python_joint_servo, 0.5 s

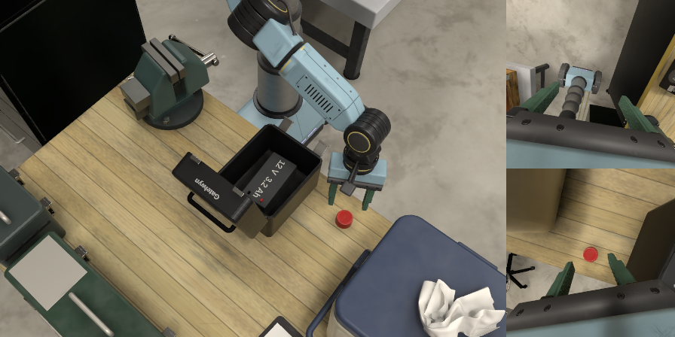R joints -66 141 32 56 -62 63 -115, 577 -498 97, 12 -21 -97, -87 -50 0, 62. L joints 121 2 -87 84 -60 96 -95, 350 -68 309, 0 0 -100, 0 -100 0, 110. Torso joints 324. Camera 740 -990 1123, -32 36 -88, 76 65 -1
right.servo_j([-1.148, 2.459, 0.555, 0.986, -1.083, 1.095, -2.004])
right.gripper.move(0.062)
left.servo_j([2.108, 0.042, -1.522, 1.473, -1.040, 1.683, -1.665])
left.gripper.move(0.110)
torso.move(0.324)

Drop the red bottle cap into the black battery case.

right.servo_j([-1.149, 2.459, 0.552, 0.988, -1.083, 1.092, -2.003])
left.servo_j([2.106, 0.042, -1.524, 1.478, -1.042, 1.679, -1.663])
torso.move(0.273)
